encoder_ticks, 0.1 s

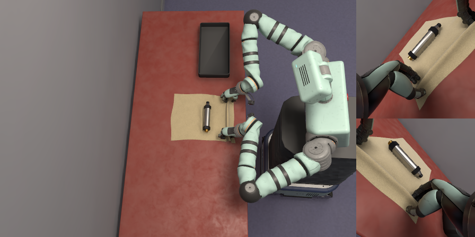R joints 109 58 -97 134 76 -94 139, 470 -98 813, 1 0 -100, 100 -1 1, 20, tips 13 23 104, 18 56 105, 4 56 105. L joints 89 56 -75 133 79 -109 133, 471 90 813, 1 0 -100, -100 2 -1, 22, tips 12 -21 105, 17 -56 106, 3 -55 105. Torso joints 128. Base. Camera 519 720 2528, 11 -38 -92, -99 -9 -8
3284,2703,945,3571,2911,977,3630,20,13,23,104,18,56,105,4,56,105,3060,2680,1195,3560,2947,802,3556,22,12,-21,105,17,-56,106,3,-55,105,128,0,0,2048

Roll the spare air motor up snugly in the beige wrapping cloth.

3279,2701,943,3566,2903,978,3629,13,12,26,104,18,50,105,4,51,105,3055,2679,1194,3554,2938,808,3550,14,12,-25,105,17,-49,106,3,-50,105,128,0,0,2048
